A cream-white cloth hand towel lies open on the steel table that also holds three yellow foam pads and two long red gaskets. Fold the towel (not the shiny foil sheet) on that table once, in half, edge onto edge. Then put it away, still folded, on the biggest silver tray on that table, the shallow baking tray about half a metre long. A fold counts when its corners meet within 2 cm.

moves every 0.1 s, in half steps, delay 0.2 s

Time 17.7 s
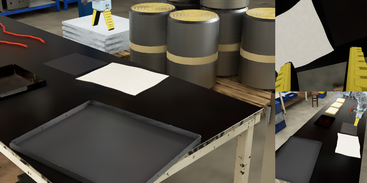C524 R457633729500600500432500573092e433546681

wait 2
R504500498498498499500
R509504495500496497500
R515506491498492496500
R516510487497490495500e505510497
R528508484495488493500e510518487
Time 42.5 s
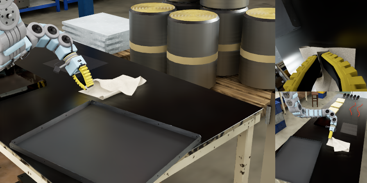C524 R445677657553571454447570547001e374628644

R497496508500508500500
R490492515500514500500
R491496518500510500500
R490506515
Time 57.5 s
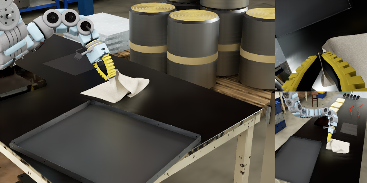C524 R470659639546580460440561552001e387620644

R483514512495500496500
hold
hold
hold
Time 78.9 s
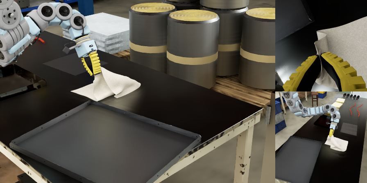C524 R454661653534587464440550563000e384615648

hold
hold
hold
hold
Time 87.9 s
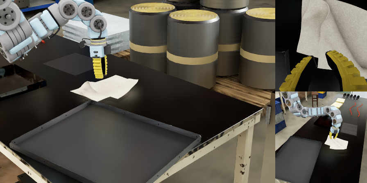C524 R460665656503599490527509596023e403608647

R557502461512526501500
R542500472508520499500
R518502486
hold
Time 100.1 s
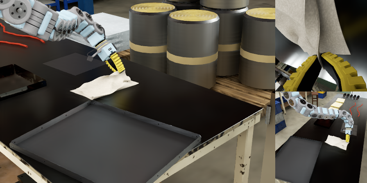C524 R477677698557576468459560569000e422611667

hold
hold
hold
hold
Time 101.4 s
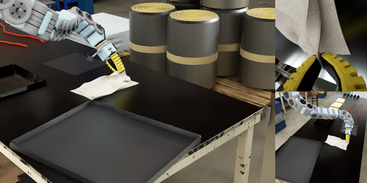C524 R478676698557576468459560569000e422611667

hold
hold
hold
hold
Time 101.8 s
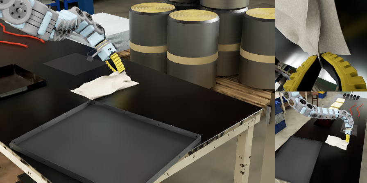C524 R477677698557576468458560569000e422611667

hold
hold
hold
hold
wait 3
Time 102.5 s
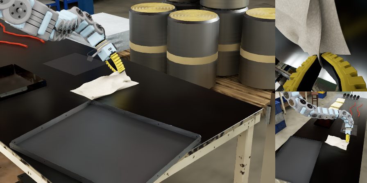C524 R478676698557576468459560569000e422611667

hold
hold
hold
R500500500500500500524
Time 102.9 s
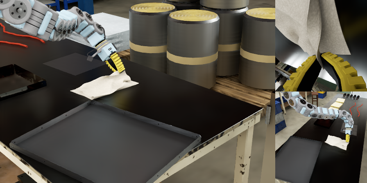C524 R478676698557576468459560569000e422611667

hold
hold
hold
hold
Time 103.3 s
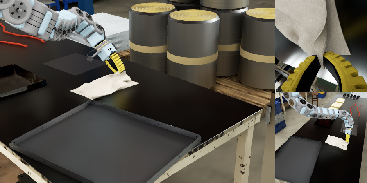C524 R477677698557576468459560569015e422611667

R493494509503498500500
R479486524507496501500
R471470528515496504500
R474450523521494509500
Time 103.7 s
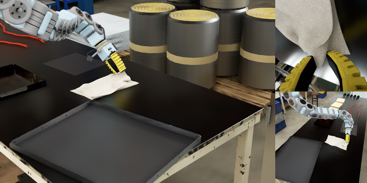C524 R477676699557576469458559569025e421611667

R481446508522492517500
R488446499521492522500
R504460482517494526500e494480475
R518482468511494531500e519490479
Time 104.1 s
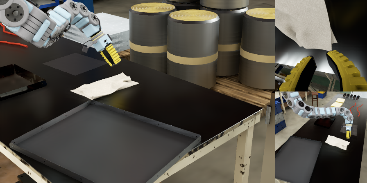C524 R471666703552584483451546574025e414608662

R532494456510494533500e539500480
R541498445510496533500e553504475
R540502440507496533500
R541506438503496535500
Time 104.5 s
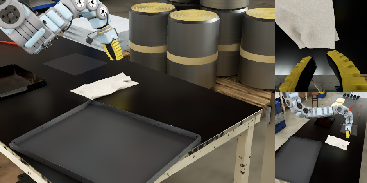C524 R474661697532594496439524575025e417605657

R537510440500498533500
R534510448500500528500
R520510462500500520500
hold
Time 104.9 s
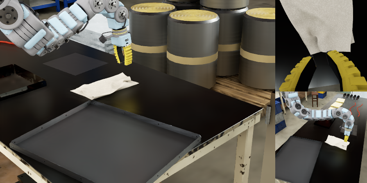C524 R483661684509600500434506575025e433605649

R500502497
hold
hold
hold
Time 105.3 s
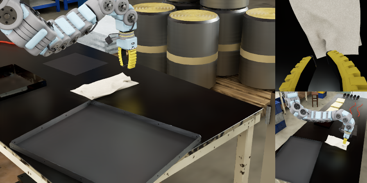C524 R486663680500600500433500575025e441605646

R490504484502500501475
R477512464
R466528456
R471536456497500500500
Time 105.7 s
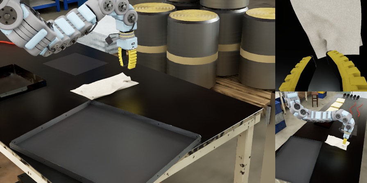C524 R486662678500600501434500575024e439605646

R482542468
R492546481
R500540490
R502530497
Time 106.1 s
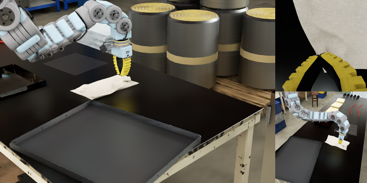C524 R480670670500600501434499575000e430612644

R502522497
R505516494
R509512489
R510510487
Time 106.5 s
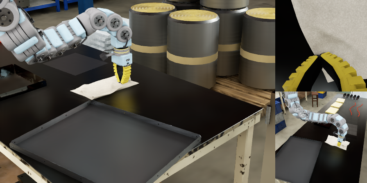C524 R480677668500600500433500575000e430616642

R510512487
R509514489
R506514492
R504514495
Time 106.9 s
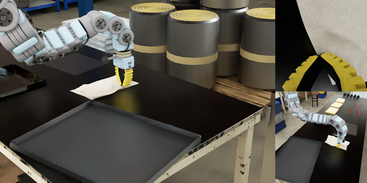C524 R482680666500600500433500575000e432618640

R502508497
R501500498
R502482501
R502464501
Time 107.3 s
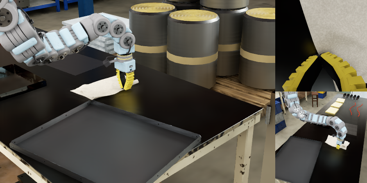C524 R483682664500600500433500575000e433619639

R505450507
R509446515
R524450531
R534460544
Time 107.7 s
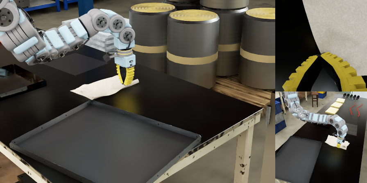C524 R484675665500600501434499575000e432616641

R535472546
R529484538e553468494
R517492521
hold
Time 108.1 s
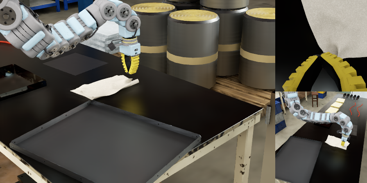C524 R490666673500600500433500575000e442608643

hold
hold
R504524511
R508548519
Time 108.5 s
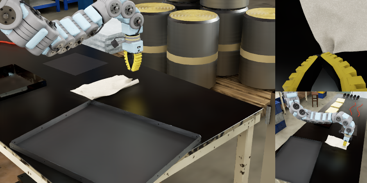C524 R492665676500600500433500575000e447605642

R507550511
R504544501
R504530495
R506518492
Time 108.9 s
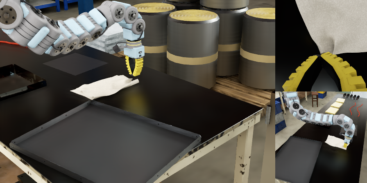C524 R493673678500600499433500575000e451608641

R510512487
R512510484
R514512486
R511514489
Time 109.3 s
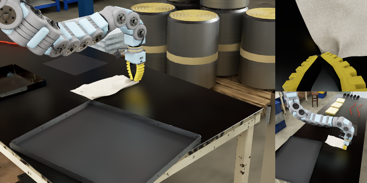C524 R495678677500600500433500575000e452611639

R507516491
R504516495
hold
R500498500
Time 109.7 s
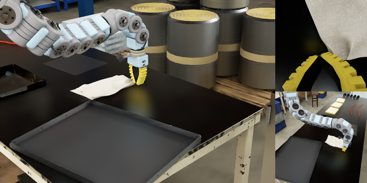C524 R497681674500600500434500575000e454613637

R500482500
R500468500
R496454502e496470505
R491446498
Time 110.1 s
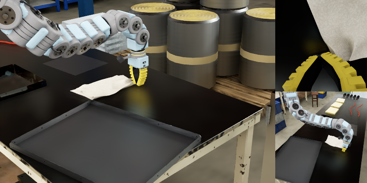C524 R497681674500600500433500575000e453613637

R480444497
R466448498
R462458496
R464472494
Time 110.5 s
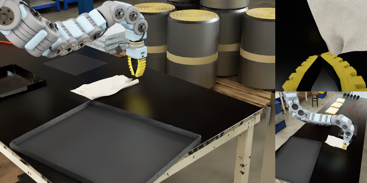C524 R495669674500600501433499575000e449607639

R477486497
hold
hold
hold
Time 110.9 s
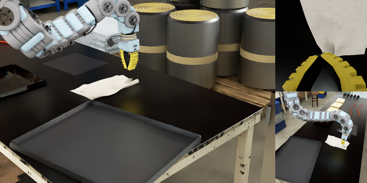C524 R488663673500600501434499575000e439605643

R505514519
R509530537
R510546539
R504556534
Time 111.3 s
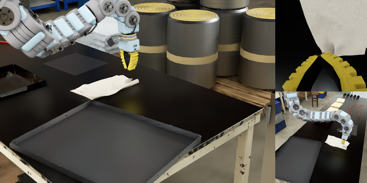C524 R488664674500600500433500575000e442605643

R504558518
R502554507
R497546500
R499534502
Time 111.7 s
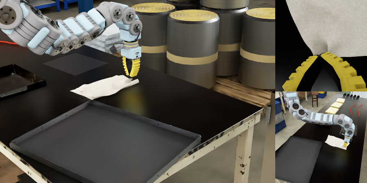C524 R490675681500600499434501575000e449608642

R499518502
hold
hold
R502482501500502500500
